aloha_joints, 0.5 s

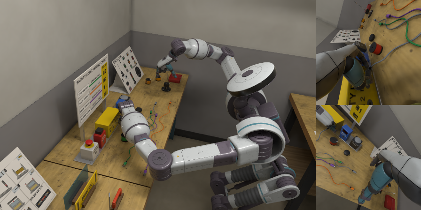R joints -3 105 61 116 84 -92 39, 621 -450 1066, -23 -18 -96, 97 -13 -20, 83, tips 21 -14 152, 22 125 154, 8 54 93. L joints 113 21 -76 83 82 -49 -44, 873 -143 843, 45 -10 -89, 6 99 -8, 0, tips 27 -43 133, 28 -72 135, 8 -55 78. Torso joints 281. Base. Camera 511 1188 1838, 8 -84 -53, -99 -14 8
[1.971, 0.374, -1.327, 1.449, 1.434, -0.851, -0.770, 0.00, 0.027, -0.043, 0.133, 0.028, -0.072, 0.135, 0.008, -0.055, 0.078, -0.052, 1.834, 1.060, 2.029, 1.472, -1.608, 0.685, 0.70, 0.021, -0.014, 0.152, 0.022, 0.125, 0.154, 0.008, 0.054, 0.093, 0.281, 0.000, 0.000, 0.000]

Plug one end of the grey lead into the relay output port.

[1.970, 0.364, -1.323, 1.423, 1.443, -0.850, -0.790, 0.00, 0.027, -0.064, 0.122, 0.031, -0.053, 0.123, 0.008, -0.055, 0.079, -0.055, 1.835, 1.059, 2.026, 1.472, -1.606, 0.685, 0.70, 0.021, -0.013, 0.152, 0.022, 0.130, 0.153, 0.008, 0.054, 0.093, 0.280, 0.000, 0.000, 0.000]
